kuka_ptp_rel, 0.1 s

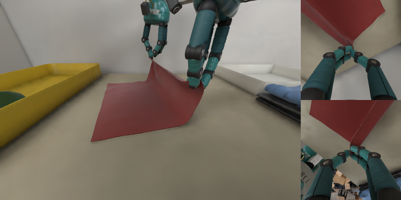R joints 111 61 -73 126 102 -83 129, 370 -82 100, -10 9 -99, 76 -63 -13, 0, tips 0 -10 147, 12 7 148, -12 7 149. L joints 121 21 -74 46 86 -96 -71, 630 -6 120, 6 11 -99, 52 85 13, 0, tips 0 6 146, 12 -4 148, -12 -6 147. Torso joints 385. Base. Head 0 29. Camera 186 0 156, 88 0 -48, 0 -100 0

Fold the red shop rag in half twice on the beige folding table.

R: PTP_REL {A1 -0.13, A2 0.18, A3 0.07, A4 -0.17, A5 0.49, A6 -0.05, A7 -0.19}
L: PTP_REL {A1 -0.12, A2 0.32, A3 -0.15, A4 0.92, A5 -0.41, A6 0.38, A7 0.59}
L: GRIP(0.4)
